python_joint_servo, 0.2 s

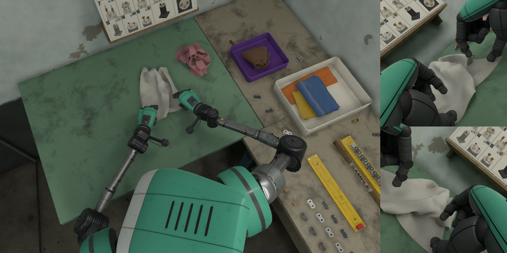R joints 31 62 -51 104 -15 -17 78, 578 -230 847, 55 18 -82, 78 26 57, 17, tips 15 25 124, 15 69 126, 6 43 74, -10 40 66, -22 40 59. L joints 40 14 -57 89 2 -33 36, 564 -113 846, 42 -31 -85, -69 50 -53, 16, tips 15 -25 124, 15 -70 126, 6 -43 74, -10 -40 66, -22 -39 60. Torso joints 256. Base. Camera -18 -10 2042, 35 -17 -92, -43 -90 0
right.servo_j([0.545, 1.082, -0.884, 1.816, -0.255, -0.304, 1.366])
right.gripper.move(0.017)
right.move_thumb(0.015, 0.025, 0.124)
right.move_index(0.015, 0.069, 0.126)
right.move_middle(0.006, 0.043, 0.074)
right.move_ring(-0.010, 0.040, 0.066)
right.move_little(-0.022, 0.040, 0.059)
left.servo_j([0.696, 0.252, -1.000, 1.560, 0.042, -0.584, 0.628])
left.gripper.move(0.016)
left.move_thumb(0.015, -0.025, 0.124)
left.move_index(0.015, -0.070, 0.126)
left.move_middle(0.006, -0.043, 0.074)
left.move_ring(-0.010, -0.040, 0.066)
left.move_little(-0.022, -0.039, 0.060)
torso.move(0.256)
base.move(0.000, 0.000, 0.000)

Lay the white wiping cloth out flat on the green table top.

right.servo_j([0.519, 1.112, -0.878, 1.849, -0.255, -0.297, 1.372])
right.gripper.move(0.022)
right.move_thumb(0.015, 0.019, 0.124)
right.move_ring(-0.010, 0.041, 0.066)
right.move_little(-0.021, 0.040, 0.059)
left.servo_j([0.659, 0.265, -0.990, 1.608, 0.005, -0.619, 0.640])
left.gripper.move(0.024)
left.move_thumb(0.015, -0.017, 0.125)
left.move_middle(0.006, -0.043, 0.075)
left.move_ring(-0.010, -0.040, 0.067)
left.move_little(-0.021, -0.039, 0.060)
